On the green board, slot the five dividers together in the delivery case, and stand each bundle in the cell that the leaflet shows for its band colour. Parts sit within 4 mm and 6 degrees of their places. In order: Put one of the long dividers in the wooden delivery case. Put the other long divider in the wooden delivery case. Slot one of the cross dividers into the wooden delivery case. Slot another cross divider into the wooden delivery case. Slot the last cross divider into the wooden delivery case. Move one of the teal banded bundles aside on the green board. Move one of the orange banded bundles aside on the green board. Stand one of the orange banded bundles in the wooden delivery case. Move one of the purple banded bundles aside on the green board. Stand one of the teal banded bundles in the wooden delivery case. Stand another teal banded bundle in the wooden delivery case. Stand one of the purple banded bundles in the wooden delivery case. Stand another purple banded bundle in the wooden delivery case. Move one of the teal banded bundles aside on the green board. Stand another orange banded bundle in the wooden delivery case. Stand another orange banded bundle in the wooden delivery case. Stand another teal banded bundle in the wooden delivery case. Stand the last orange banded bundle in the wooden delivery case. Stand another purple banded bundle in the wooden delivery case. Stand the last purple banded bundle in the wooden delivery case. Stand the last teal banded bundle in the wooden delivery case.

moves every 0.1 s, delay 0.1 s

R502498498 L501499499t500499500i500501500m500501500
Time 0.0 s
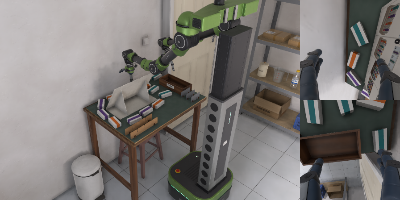C533 R541790836500600500433500574126t500425646i512574647m488574647e585703789 L449785777468588536559548435126t500575645i512426647m488426647e514722704

R496500504504500503500 L499493499503497501500t500491500i500509500m500509500
R486504515510500509500 L496483498507491503500t500488500i500512500m500512500
R483505519514497511500 L489474493510481502500t500489500i500511500m500511500
R487502515515494509500 L482469488512471500500t500489500i500511500m500511500
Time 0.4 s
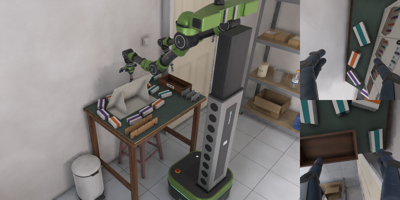C533 R538791840494600508433490574126t500425646i512574647m488574647e585704788 L447781777463585537563552443109t500564646i512437647m488437647e515725702

R495498507514490505500 L478468481512464497500t500489500i500511500m500511500
R501497500514488503500 L477471475512460494500t500489500i500511500m500511500
R506497495515486503500 L480474468511458493500t500489500i500511500m500511500
R512498491517485503500 L484476463511457492500t500489500i500511500m500511500
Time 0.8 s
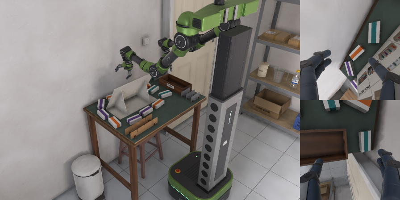C533 R536791842486597522426476562126t500425646i512574647m488574647e591717779 L439771770452583530582554482084t500551646i512450647m488450647e514727697

R518499487518483503500 L491479457511457492500t500489500i500511500m500511500
R524500482520481503500 L496479453511457492500t500489500i500511500m500511500
R531501476520479504500 L502481448511458492500t500489500i500512500m500512500
R538503471521478504500 L507481445511458492500t500488500i500512500m500512500
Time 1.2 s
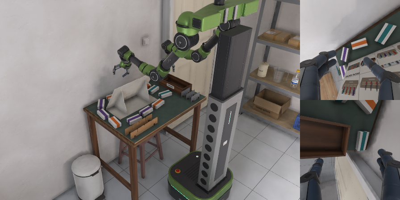C533 R542791838476590538416462539126t500425646i512574647m488574647e604734763 L437765755449584516584546529058t500538646i512463647m488463647e516732688

R544505466520477504500 L512483442511459491500t500488500i500512500m500512500
R549507461518477504500 L516484439511459491500t500487500i500513500m500513500
R554508456515478503500 L520485437511459491500t500495499i500504499m500504499
R558510452513480502500 L524486436511460491500t500486496i500511497m500511497
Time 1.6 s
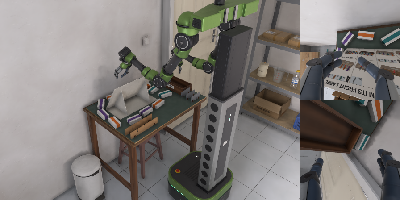C533 R555792828463580547412453511126t500425646i512574647m488574647e620743748 L440760738452587505568533565033t500525646i512475647m488475647e521737680

R561512449510482501500 L527487436511460491500t500496499i500503499m500503499
R562514447507484500500 L530488435511461491500t500489497i500509498m500509498
R563515446503487498500 L531490435511461491500t500503502i500500502m500500502
R563517445500490497500 L533491435511461491500t500496499i500503500m500503500
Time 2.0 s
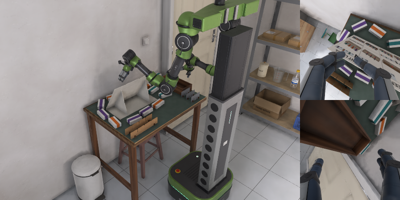C533 R577797809452575545413453487126t500425646i512574647m488574647e649746720 L450756714462592496529516594016t500516643i512483645m488483645e534744667

R563518444498493496500 L535493436511460491500t500505502i500497501m500497501
R563520443496496494500 L536495436510460491500
R562521442494498492500 L537497438510460491500
R562522441492500491500 L538500439510460490500
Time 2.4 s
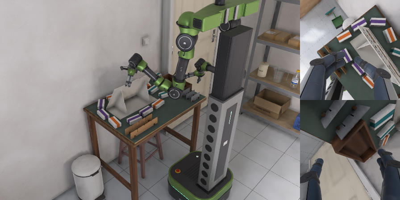C533 R597803791454580539411458483126t500425646i512574647m488574647e664739702 L462754693474596494486502599023t500520645i512480646m488480646e548747659

R561524441491502490500 L537504442509460489500
R560525441489504488500 L536509446509461488500
R559527442488507486500 L531516454508465487500
R558528442487508485500 L524523465506470486500
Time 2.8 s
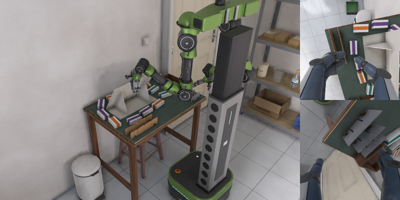C533 R617811771466589531406467490126t500425646i512574647m488574647e674731691 L474756675489599497445496583024t500521645i512480646m488480646e562747656

R558530442487510484500 L516522478504479488500
R557531442486511483500 L508515489502488493500
R555532443486512481500
R553533443485513480500
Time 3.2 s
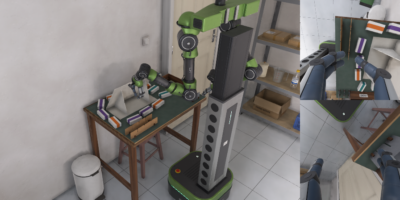C533 R636822752486597520401485505126t500425646i512574647m488574647e684726691 L478762669500600501430499571024t500521645i512480646m488480646e567746657

R552534444485514479500
R551536445485515478500
R549537446485516477500
R547538446485517476500
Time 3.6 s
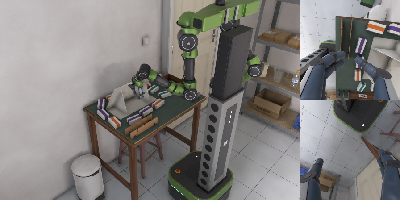C533 R654833733512599505403511522126t500425646i512574647m488574647e691727705 L478762669500600500430500571024t500521645i512480646m488480646e567746657

R544539448485517476500
R540538449485517476500
R536537453486517477500
R531534458487516478500
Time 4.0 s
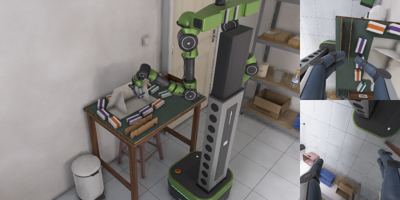C533 R667845719534593488413536534126t500425646i512574647m488574647e688732719 L478762669500600500430500571024t500521645i512480646m488480646e567746657

R524529465489515480500 L500500499
R517524472491513483500e446522491
R510517480493511487500e450517483
R506511487495508491500e458512481
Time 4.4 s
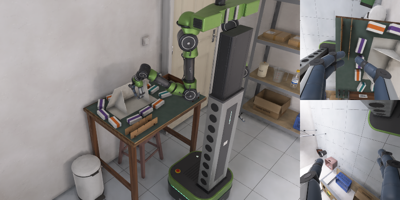C533 R676854707551580470432560542126t500425646i512574647m488574647e669742722 L478762669500600500430500571024t500521645i512480646m488480646e567746657

R503505492496505494500e467508484
R502503496497503496500e475505488
Re483503492
hold
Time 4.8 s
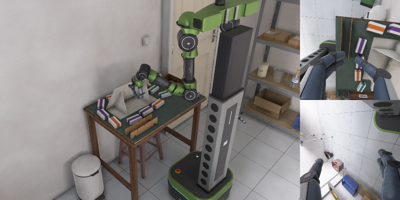C533 R677856704554576464437565543126t500425646i512574647m488574647e660744717 L478762669500600500430500571024t500521645i512480646m488480646e567746657

R500500501500500499500
hold
hold
hold
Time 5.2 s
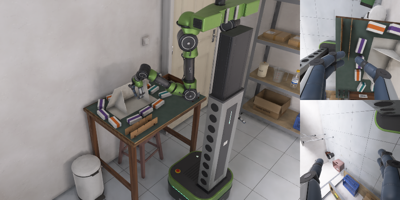C533 R677856705555575464438566543126t500425646i512574647m488574647e659744718 L478762669500600500430500571024t500521645i512480646m488480646e567746657

R500501500
R500504500e500503498 L500503500e499504500
R500509500e500509498 L500509500e499509500
R500516500e501516497 L500516500e499517500
R501523500e500523499 L501523500e500523500
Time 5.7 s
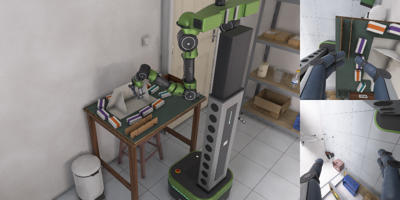C533 R677858705555575464438566543126t500425646i512574647m488574647e659746717 L478764669500600500430500571024t500521645i512480646m488480646e567749657

R501530500e496528502 L501529500e501527500
R500534500e492531505 L501533500e503528500
R500534500e492531505 L500534500e502528500
R500531500e496529503 L500531500e501528500
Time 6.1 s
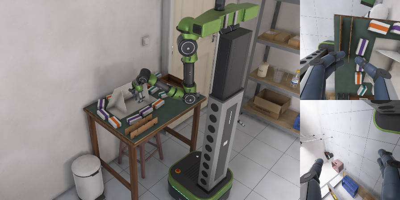C533 R677867705555575464438566543126t500425646i512574647m488574647e657756719 L478773669500600500430500571024t500521645i512480646m488480646e567758657

R500529500e499528501 L500529500e500528500
R500528499e500528500 L501528500e500528500
R500527499e502527498 L501526500e499528500
R500527500e502527498 L501526500e499528500
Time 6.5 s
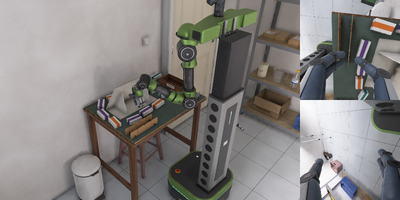C533 R677877705555575464438566543126t500425646i512574647m488574647e656765719 L478783669500600500430500571024t500521645i512480646m488480646e568767657

R500527500e502527498 L500526500e499528500
R500529500e499528500 L500529499e500528500
R500528500e501528499 L500528499e499528500
R500529500e499528500 L500529500e500528500
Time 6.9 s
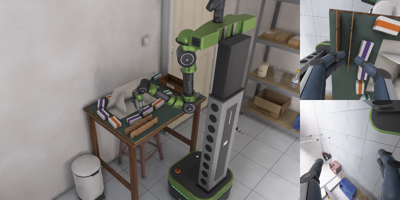C533 R677886705555575464438566543126t500425646i512574647m488574647e656774719 L478792669500600500430500571024t500521645i512480646m488480646e568776657

R500528500e501528499 L501527500e499528500
R501529500e500528500 L501528500e500528500
R500527500e503528498 L501527500e499528500
R500523500e509526494 L500523500e497529500
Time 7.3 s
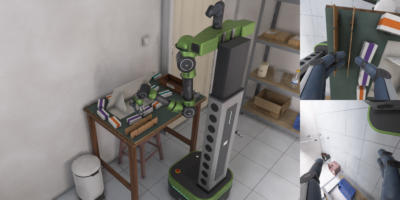C533 R677894705555575464438566543126t500425646i512574647m488574647e656781719 L478801669500600500430500571024t500521645i512480646m488480646e568783657

R500517499e510520493 L500516500e496523500
hold
hold
hold
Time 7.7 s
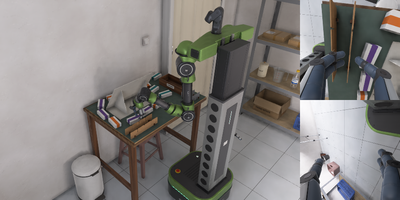C533 R677901705555575464438566543126t500425646i512574647m488574647e659789717 L478807669500600500430500571024t500521645i512480646m488480646e567791657

R500501500 L500501500
hold
hold
hold
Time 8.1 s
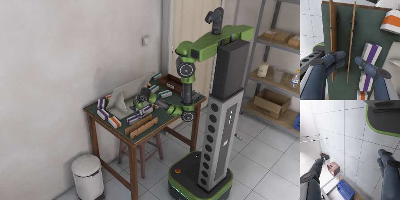C533 R677901705555575464438566543126t500425646i512574647m488574647e659789718 L478807669500600500430500571024t500521645i512480646m488480646e567791657

L500511499
L499522499500500499500
L499529499
L499528499
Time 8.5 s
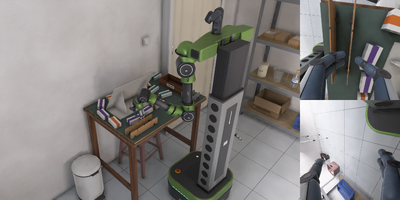C533 R677901705555575464438566543126t500425646i512574647m488574647e659789718 L478811669500600500430500571024t500521645i512480646m488480646e568791657

L500524499
L500518499t500496500i500503500m500503500
L500512500t500495500i500504500m500504500
Lt500495500
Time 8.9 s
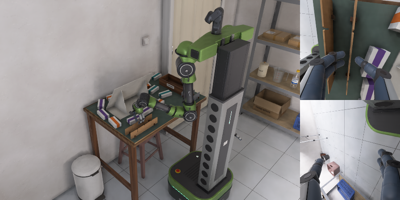C533 R677901705555575464438566543126t500425646i512574647m488574647e659789718 L477819669501600500430500571021t500519645i512481646m488481646e571791657

Lt500495500i500504500m500504500
Lt500495500i500504500m500504500
Lt500495500i500504500m500504500
Lt500495500i500504500m500504500
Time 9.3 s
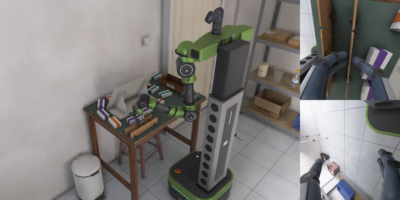C533 R677901705555575464438566543126t500425646i512574647m488574647e659789718 L477820669501600500430500571010t500513645i512486646m488486646e571791657

Lt500495500i500504500m500504500
Lt500495500i500504500m500504500
Lt500496500i500504500m500504500
L500498500t500499500i500504500m500504500
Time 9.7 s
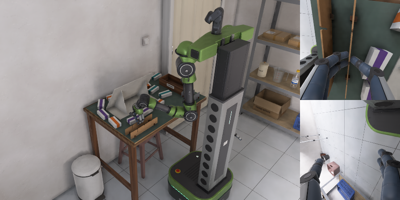C533 R677901705555575464438566543126t500425646i512574647m488574647e659789718 L477820669501600500430500571001t500508646i512490646m488490646e571791657

L500489500t500495498i500503499m500503499
L501479501499501500500t500485492i500510495m500510495
L507469507499504498500t500475485i500517491m500517491
L515464515497509496500t500475484i500519490m500519490
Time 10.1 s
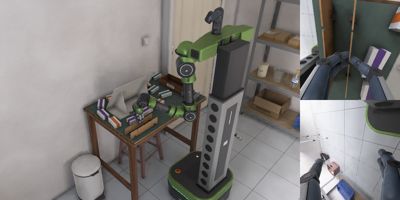C533 R677901705555575464438566543126t500425646i512574647m488574647e659789718 L477816669501600500430501572000t500506645i512491646m488491646e569791657

L526463529496514494500i500519490m500519490
L536466541495517493500
L543471549495519493500
L545476553495519494500
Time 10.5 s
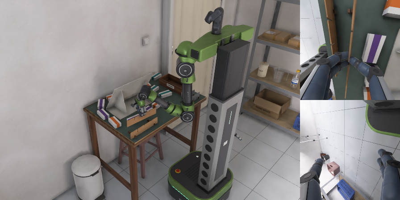C533 R677901705555575464438566543126t500425646i512574647m488574647e659789718 L486804678506600494442508581000t500505644i512491646m488491646e565792655

L544480555496518495500
L543484555496518496500
L542487556497517497500
L541488557498517498500
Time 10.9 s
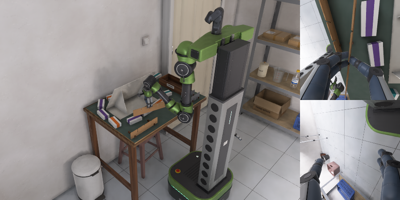C533 R677901705555575464438566543126t500425646i512574647m488574647e659789718 L500798696509599487461515591000t500505644i512491646m488491646e561792654

L541489559498516498500
L541490561499516499500
L541491564499517500500
L542492567500517500500
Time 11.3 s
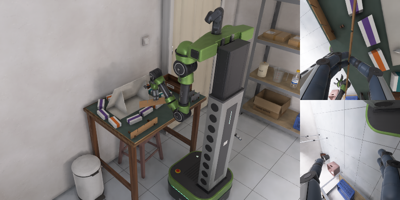C533 R677901705555575464438566543126t500425646i512574647m488574647e659789718 L513794715507598482478519596000t500505644i512491646m488491646e555792659

L542493570500518500500
L543494572500517500500
L542495574501518501500
L542495576501517501500
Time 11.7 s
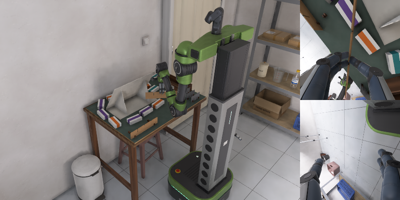C533 R677901705555575464438566543126t500425646i512574647m488574647e659789718 L526792738502598480497520598000t500505644i512491646m488491646e550790674

L541496577502517501500
L539497578502517501500
L538499578503517501500
L536500579503517501500
